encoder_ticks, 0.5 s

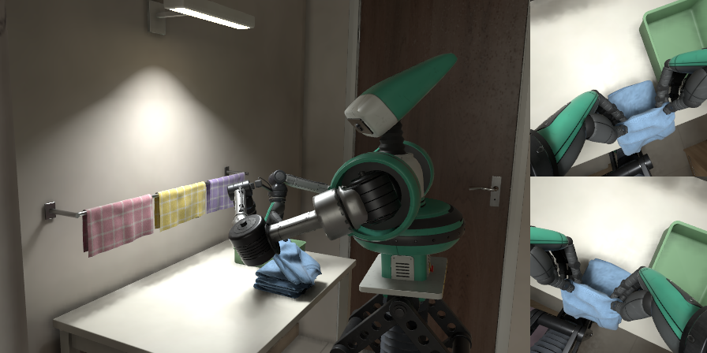R joints 45 53 -37 103 84 -101 55, 399 -200 961, -68 40 -62, 66 -3 -75, 1, tips 15 37 124, 22 52 126, 3 54 126, -13 47 122, -28 49 109. L joints 68 12 -66 84 78 -92 77, 404 -99 960, -71 -33 -62, -66 3 75, 2, tips 16 -36 125, 23 -53 127, 3 -51 126, -12 -47 122, -28 -49 109. Torso joints 295. Base. Camera -149 1234 1414, 39 -91 -15, -92 -40 1
2561,2647,1622,3215,3008,899,2678,1,15,37,124,22,52,126,3,54,126,-13,47,122,-28,49,109,2818,2189,1295,3001,2933,996,2922,2,16,-36,125,23,-53,127,3,-51,126,-12,-47,122,-28,-49,109,295,0,0,2048

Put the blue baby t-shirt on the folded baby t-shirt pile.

2580,2607,1599,3137,2983,899,2639,0,20,76,103,18,29,114,5,42,119,-13,47,121,-28,49,109,2817,2158,1291,2911,2935,1006,2869,0,17,-59,116,20,-40,121,4,-43,122,-13,-47,122,-28,-50,109,295,0,0,2048
